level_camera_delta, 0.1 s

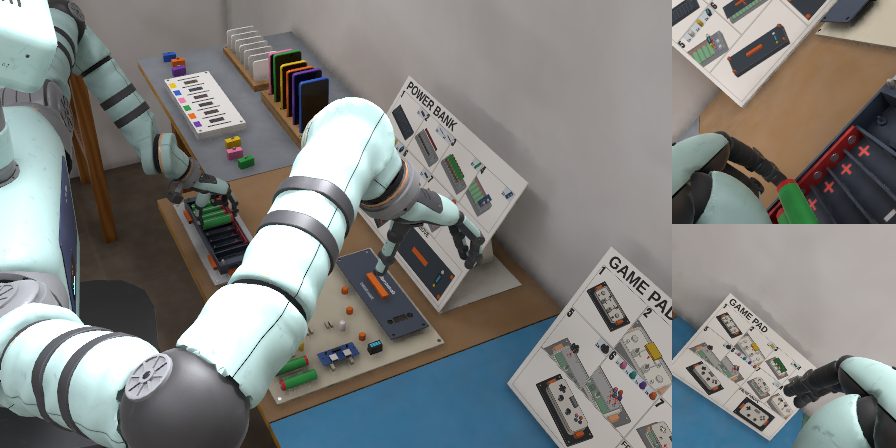R 110 575 641, 0 100 0, 97 0 24, 81, tips 13 -10 103, 18 89 104, 3 89 105. L -222 1021 1266, 0 100 0, -90 0 -44, 41, tips 13 -3 105, 13 -75 106, 5 -37 53. Base. Camera 1064, 1 63 77, 100 -2 0

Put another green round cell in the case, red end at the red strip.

R500500500 L500507499500499500485t501486500i501513500m500500500 B500500500
